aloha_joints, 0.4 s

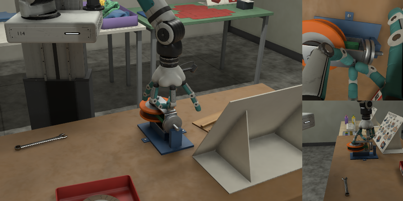R joints -54 47 92 0 40 78, 404 468 122, 0 0 -100, 91 -41 0, 9, tips 0 -12 132, 94 -31 143, 8 10 132, -7 11 132, -93 -30 143. Torso joints 861. Camera 1439 381 664, -89 3 -45, 3 100 1
[-0.936, 0.828, 1.609, -0.002, 0.701, 1.362, 0.06, 0.000, -0.012, 0.132, 0.094, -0.031, 0.143, 0.008, 0.010, 0.132, -0.007, 0.011, 0.132, -0.093, -0.030, 0.143, 0.861]

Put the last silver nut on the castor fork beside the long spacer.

[-0.937, 0.830, 1.610, -0.001, 0.700, 1.364, 0.08, 0.000, -0.014, 0.132, 0.094, -0.030, 0.143, 0.008, 0.011, 0.132, -0.008, 0.012, 0.132, -0.094, -0.031, 0.143, 0.861]
